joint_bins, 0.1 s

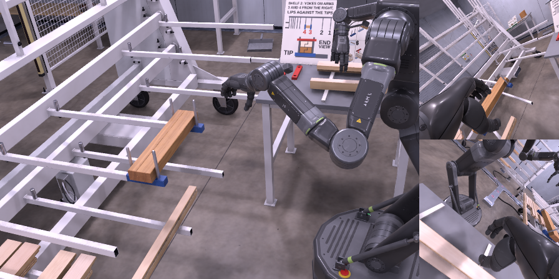R joints 15 66 -29 75 104 -87 -114, 307 -456 149, 0 0 -100, -27 96 0, 46, tips 15 16 124, 24 77 125, 6 77 125, -10 40 66, -22 39 60. L joints 1 48 12 123 63 -63 -7, 431 311 351, 31 -14 -94, -84 42 -34, 60, tips 15 -9 124, 21 -84 125, 4 -84 125, -12 -85 122, -27 -87 109. Torso joints 390. Base. Camera -219 1482 1076, 47 -70 -54, -86 -50 -10

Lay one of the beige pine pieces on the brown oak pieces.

128 128 128 128 128 128 128 123 128 128 128 128 128 128 128 128 128 128 128 128 128 128 128 128 128 128 128 128 128 128 158 128 128 128 128 128 128 128 128 128 128 128 128 128 128 128 128 124 122 122
